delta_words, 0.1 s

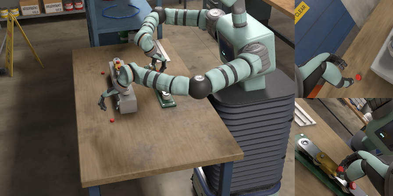R 16 865 1636, -15 99 1, 97 14 20, 10, tips 13 28 104, 20 53 105, 5 49 105. L -197 861 1304, 0 100 0, 100 0 -5, 35, tips 13 -15 104, 20 -64 105, 5 -63 105. Base. Camera 936, -2 53 85, 100 4 0

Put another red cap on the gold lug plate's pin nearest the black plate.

R left 2 down 1 tipaway 0 close 10t501512496i499493498m500495498 L right 0 open 1t500500500i500500500 B500500500
